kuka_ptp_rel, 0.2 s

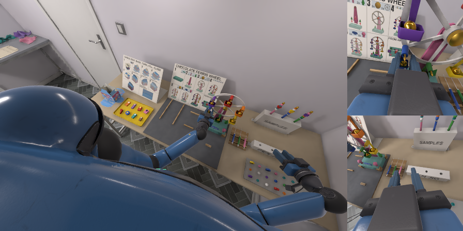R joints 47 -1 120 51 -88 -53, 480 -393 218, 80 28 -53, 33 -94 0, 33. L joints -32 4 92 -57 -36 59, 624 10 162, 97 -2 -23, -2 -100 0, 28. Torso joints 710. Base. Camera 93 31 823, 49 24 -84, 44 -90 0

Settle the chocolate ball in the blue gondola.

L: PTP_REL {A1 -0.06, A2 -0.03, A3 -0.16, A4 -0.29, A5 0.06, A6 0.34}
